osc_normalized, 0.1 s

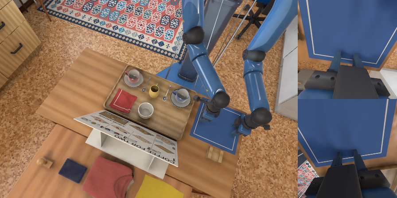R 452 144 14, 0 0 -100, 100 -1 0, 38. L 452 323 15, 0 0 -100, -100 0 0, 38. Base. Camera 891 -58 926, -41 -11 -91, -40 91 7

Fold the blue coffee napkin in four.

[0.002, 0.001, -0.014, 0.000, 0.000, 0.000, 0.18, 0.000, 0.000, -0.006, 0.000, 0.000, 0.000, 0.19, 0.000, 0.000, 0.000]
